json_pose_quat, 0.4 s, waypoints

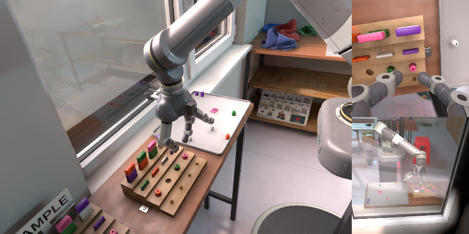R 531 218 98, -3 -4 -100, -25 -97 5, 23, tips 0 -24 176, 30 124 157, 0 22 178, -30 122 159. Camera 271 692 552, 40 -72 -56, -90 -44 -8
{"arm": {"position": [0.531, 0.218, 0.098], "rotation": [0.022, 0.992, -0.127, -0.012], "gripper": 0.023, "thumb": [0.000, -0.024, 0.176], "index": [0.030, 0.124, 0.157], "middle": [0.000, 0.022, 0.178], "ring": [-0.030, 0.122, 0.159]}}

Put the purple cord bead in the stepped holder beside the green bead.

{"arm": {"position": [0.556, 0.057, 0.108], "rotation": [0.011, 0.964, -0.261, -0.047], "thumb": [0.000, -0.023, 0.176], "middle": [0.000, 0.021, 0.178], "ring": [-0.030, 0.125, 0.156]}}
